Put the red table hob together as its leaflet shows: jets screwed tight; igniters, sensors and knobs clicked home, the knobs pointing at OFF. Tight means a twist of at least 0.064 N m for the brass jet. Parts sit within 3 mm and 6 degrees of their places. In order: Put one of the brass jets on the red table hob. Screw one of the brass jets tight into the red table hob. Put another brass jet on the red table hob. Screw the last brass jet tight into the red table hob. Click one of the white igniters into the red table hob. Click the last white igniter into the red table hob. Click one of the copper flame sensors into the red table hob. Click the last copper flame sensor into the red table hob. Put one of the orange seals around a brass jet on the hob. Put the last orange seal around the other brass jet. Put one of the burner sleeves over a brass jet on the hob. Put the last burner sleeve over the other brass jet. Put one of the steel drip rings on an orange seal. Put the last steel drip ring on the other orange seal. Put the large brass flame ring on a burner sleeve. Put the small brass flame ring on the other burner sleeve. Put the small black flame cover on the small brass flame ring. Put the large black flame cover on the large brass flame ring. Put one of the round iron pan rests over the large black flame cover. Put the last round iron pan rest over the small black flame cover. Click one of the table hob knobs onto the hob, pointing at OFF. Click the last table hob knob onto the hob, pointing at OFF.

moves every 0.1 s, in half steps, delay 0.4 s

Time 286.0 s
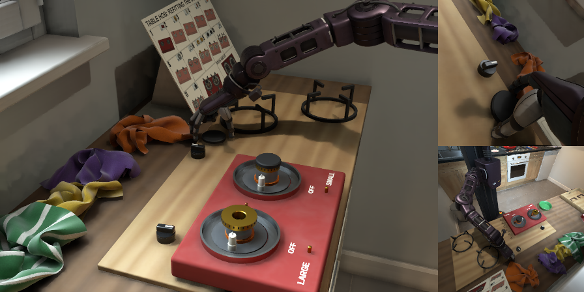C529 R496639512500600500400500494074t513496605i520582605m505583605r492533555l482533550e582571517

Rt500504500i500495500m500495500
Rt500504500i500495500m500495500
Rt500504500i500495500m500495500
Rt500504500i500495500m500495500
Rt500501500i500499500m500495500
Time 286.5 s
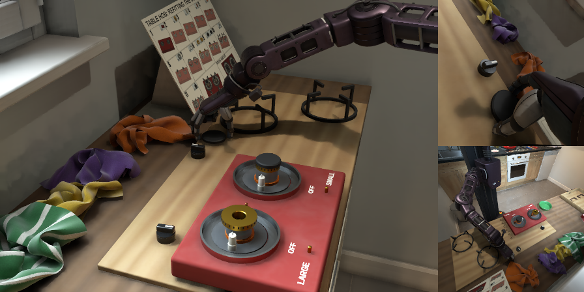C529 R496639513500600500400500494064t513501605i519577605m505577605r492533555l482533550e582571517

Rm500499500
Rt500509500i500496500m500497499
Rt500518499i500492500m500494499r500500498l500500498
Rt501523498i500489499m500490498l501500498
Rr500500497
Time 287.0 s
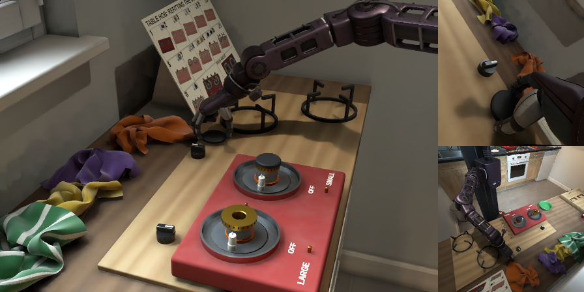C529 R496639513500600500400500494056t513503605i520572605m505571605r492533555l482533550e582571517

R501498498t501522497i499488499m500488498l501500498
Rr500500498
Rr500500498l500500498
Rt502523497r500500498l500500498
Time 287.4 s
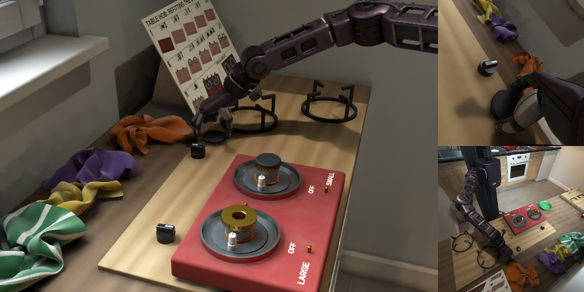C529 R496639513500600500400500494052t513506605i520571605m505571605r492533553l482533548e582571517

hold
R503494497r500500498l500500498
R504482493
R505468485
R507456464r499501499l500501499
R511450440e502454501
R512452416
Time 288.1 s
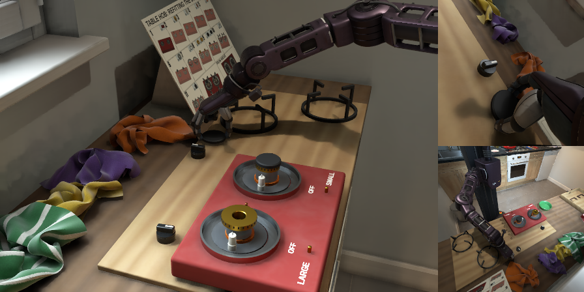C529 R496639513500600500400500494052t513506604i520571605m505571605r492533550l482533545e582571517

R513456401
R514466391r500501499l500501499
R515472387
R516474385e474472469
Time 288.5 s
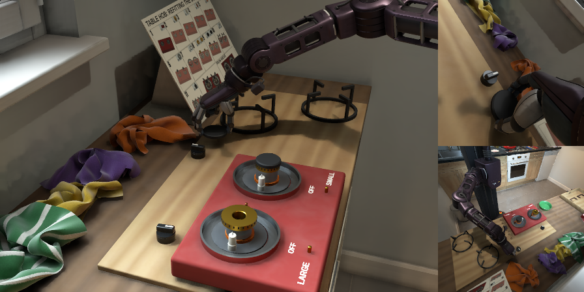C529 R497632507500600500400500494052t513506604i520571605m505571605r492534548l482534543e583566518

R515474387
R517476388
R516478390
R516478390e468480450
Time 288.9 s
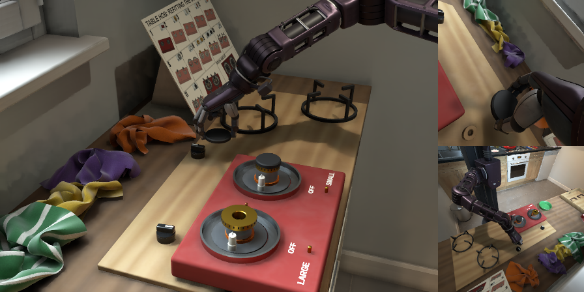C529 R499626486500600501400500494052t513506604i520571605m505571605r492535547l482535543e581559515

R516476390
R517476388500498500500
R516478390
R516480392e470484430
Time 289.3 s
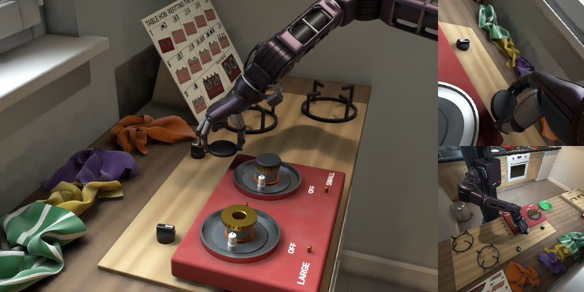C529 R502621465500600501400500494052t513506604i520571605m505571605r492535547l482535543e575555507

R516478390e472482424
R518478386e474484418
R517482388e476494417
R516492402e482498425
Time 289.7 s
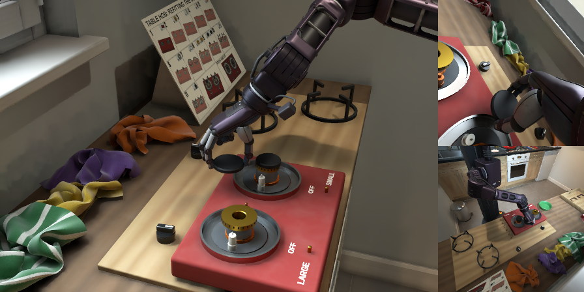C529 R505617443500600501400500494052t513506604i520571605m505571605r492535547l482535543e568551496

R515500419e487502435
R510508449
R507512471
R504508489
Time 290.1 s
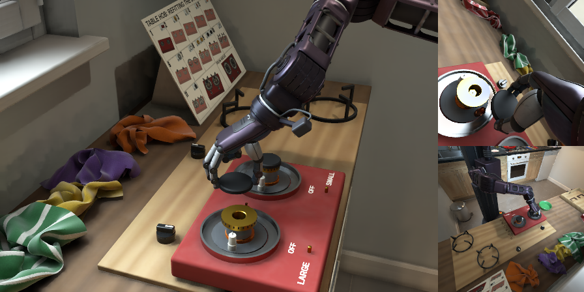C529 R507614422500600501400500494052t513506604i520571605m505571605r492535547l482535543e563549480

hold
hold
hold
hold
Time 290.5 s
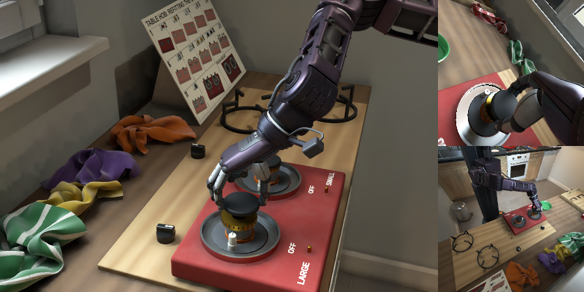C529 R509615410500600501400500494052t513506604i520571605m505571605r492535547l482535543e561550470

R500500500
R496502499
R494504498
R497506497
R499506497
R501508498
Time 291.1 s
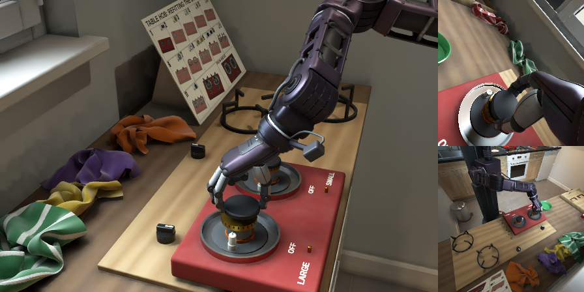C529 R509616410500600500400500494052t513506604i520571605m505571605r492535547l482535543e560550470

R501508498
R503508499
R501508498
hold
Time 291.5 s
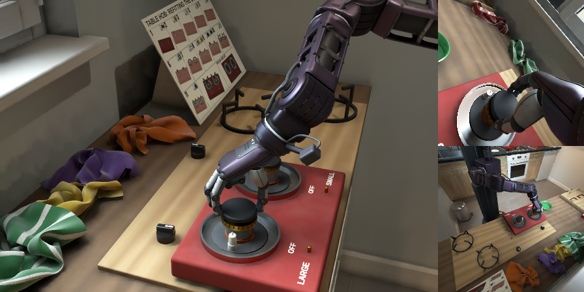C529 R508617409500600500400500493052t513506604i520571605m505571605r492535547l482535543e560551469

hold
R504500499
R505500497
hold
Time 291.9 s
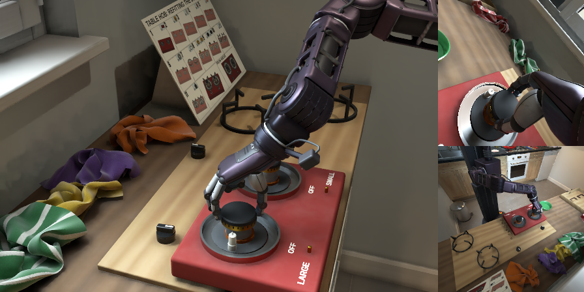C529 R508619409500600500400500494052t513506604i520570605m505570605r492535547l482535543e560553469

R504500499
hold
Rt502523497i498488499m500489498r500501500
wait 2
Rt501512500i499494500m500495500
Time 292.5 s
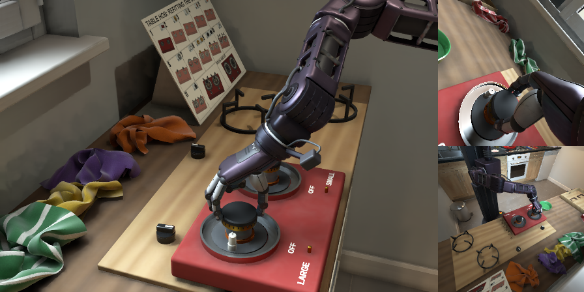C529 R508619409500600500400500493052t513506604i520571605m505571605r492535547l482535543e560553469

Rt499500500i501500500m500499500r500499500
Rt500498500i500502500m500502500
Rt500496500i500504500m500504500
Rt500493500i500508500m500508500r500500502l500499501
Rt499494500m500508500r500499505l500498504
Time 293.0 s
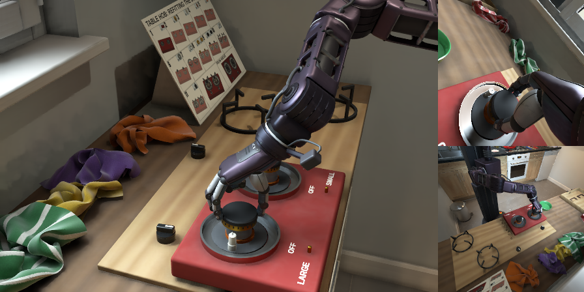C529 R508619409500600500400500493052t514506605i520571605m505571605r492536547l482535542e560553469

Rt499498500m500505500l500499503
Rm500501500l501498503
Rr500500502l501499504
Rr500500502
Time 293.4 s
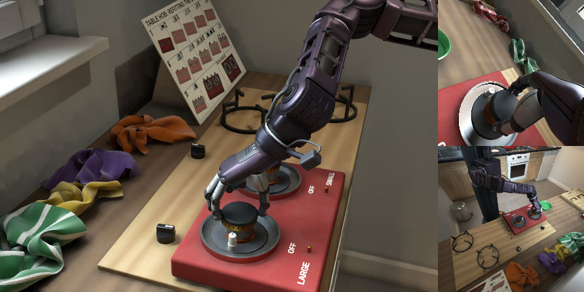C529 R508619409500600500400500493062t514501605i520575605m505575605r492535548l482535543e560553469

R503492497
R503480497r500500502
R503472497l500500501
R503470499
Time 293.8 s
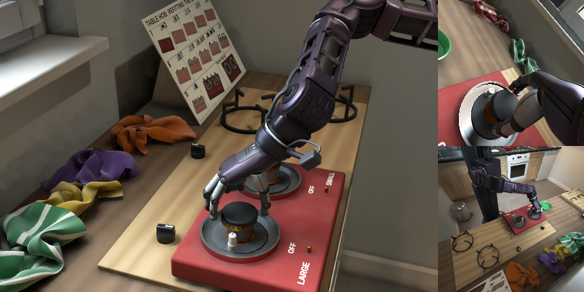C529 R508619409500600500400500493069t513499605i520580605m505580605r492534552l482532547e560553469

R503478497
R503488499
R501494498
hold
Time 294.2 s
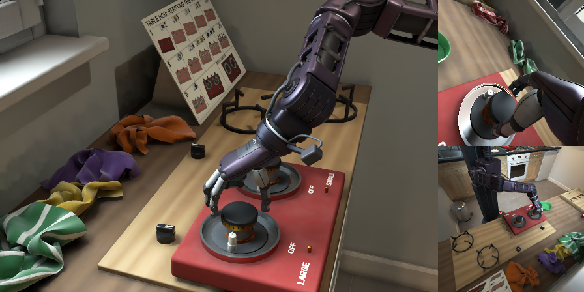C529 R508616409500600500400500494068t513499605i520580605m505580605r492534555l482532549e560551469

hold
R503500499
Rt500499500i499501500m499495499
Rt500496500i496504500m499477492
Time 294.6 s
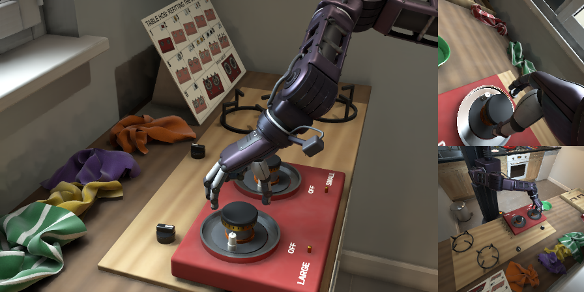C529 R509613409500600500400500494068t513499605i520580605m505580605r492534555l482532550e560550470

Rt500493499i494507499m499465478
Rt500492499i494507499m500465466
Ri496505499m501479466
Rm500492479
Rm501498491
